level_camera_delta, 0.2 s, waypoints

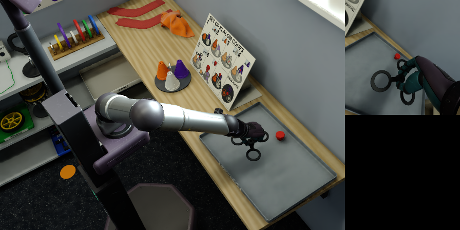R 120 1279 905, 1 100 0, 85 0 52, 21, tips 15 27 124, 24 62 125, 6 63 125, -10 43 56, -22 42 51. Base. Camera 1434, -12 76 64, 99 16 0

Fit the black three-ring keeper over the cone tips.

R470496549500501500485t501513497i499495499m500493497r500500500l500500500
